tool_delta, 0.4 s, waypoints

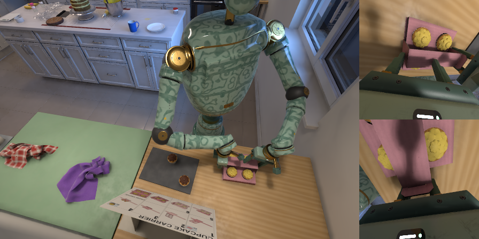R 181 905 402, 1 100 0, -17 0 -99, 36. L 338 860 378, -32 95 5, -93 -32 16, 71. Base. Camera 940, -3 79 62, 100 4 0

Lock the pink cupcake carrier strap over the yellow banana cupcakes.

R462498457500500500544 L504493427500500500500 B500500500
